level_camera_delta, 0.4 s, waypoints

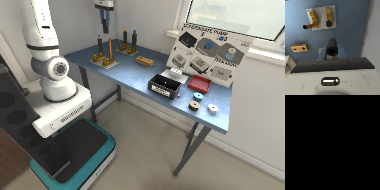R -221 200 928, 0 100 0, -84 -1 55, 32. Camera 1222, 6 64 76, 100 -9 0

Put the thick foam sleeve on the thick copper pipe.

R548476390500500499498
